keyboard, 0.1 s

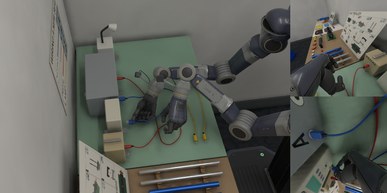R -74 1247 897, -54 0 -84, 0 100 0, 2, tips 15 35 124, 16 59 125, 7 45 63, -10 43 56, -22 42 51. L 50 1164 805, -44 90 -6, -12 1 99, 15, tips 17 -26 106, 17 -68 108, 7 -44 74, -10 -40 66, -21 -39 59. Base. Camera 1306, -1 77 64, 100 2 0

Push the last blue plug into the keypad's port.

R> x2 thumb 0 -5 2 index -1 4 2
